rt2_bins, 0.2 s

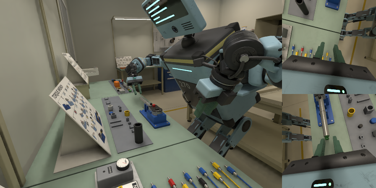R 339 -274 92, 0 66 -75, 100 1 0, 27. L 315 319 174, 0 -46 -89, -100 0 0, 30. Base. Camera 631 651 368, -31 -91 -28, -94 34 -6

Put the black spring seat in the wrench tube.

0 140 129 134 106 127 129 193 128 128 128 128 128 128 185 128 128 128
